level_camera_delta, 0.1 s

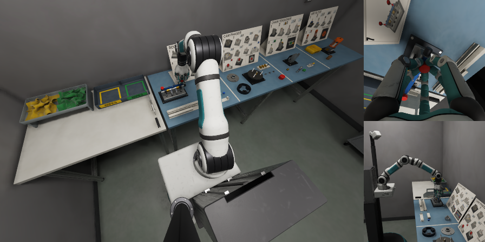R 1 664 741, 0 100 0, -7 0 -100, 20, tips 0 -17 146, 17 -5 146, 11 14 147, -10 15 146, -17 -5 147. Base. Camera 783, 0 87 50, 100 0 0

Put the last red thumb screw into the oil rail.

R500505501500500500485t502518489i484507490m484481485r514479484l524509484 B500500500
